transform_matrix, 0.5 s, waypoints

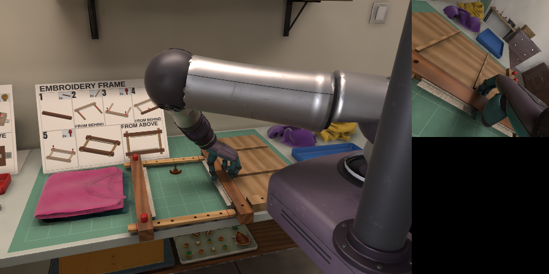R 527 65 31, 0 0 -100, -13 -99 0, 35, tips 14 19 125, 24 69 125, 6 69 126, -10 43 56, -22 42 51. Base. Camera -244 442 538, 85 -35 -40, -37 -93 2
matrix: 0.991 -0.134 -0.001 0.527 -0.134 -0.991 0.003 0.065 -0.001 -0.003 -1.000 0.031; gripper: 0.035; thumb: 0.014 0.019 0.125; index: 0.024 0.069 0.125; middle: 0.006 0.069 0.126; ring: -0.010 0.043 0.056; little: -0.022 0.042 0.051
base: 0.000 0.000 0.000

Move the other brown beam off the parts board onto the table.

matrix: 0.991 -0.136 -0.001 0.526 -0.136 -0.991 0.004 0.071 -0.001 -0.004 -1.000 0.031; gripper: 0.020; thumb: 0.022 0.062 0.108; index: 0.022 0.051 0.120; middle: 0.005 0.051 0.119; little: -0.021 0.041 0.052
